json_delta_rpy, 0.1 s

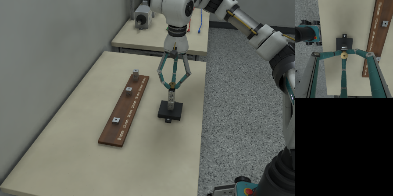R 507 -36 135, 0 0 -100, 89 -46 0, 18, tips 0 -14 198, 15 7 199, -13 8 199. Base. Camera 433 732 667, 17 -77 -61, -98 -22 0

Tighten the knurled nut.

{"arm": {"position": {"x": 0.3, "y": 0.2, "z": 0.1}, "rotation": {"roll": 0.0, "pitch": 0.0, "yaw": -12.0}, "grip": 0.02, "thumb": {"thumb_x": 0.0, "thumb_y": 1.1, "thumb_z": -1.2}}}
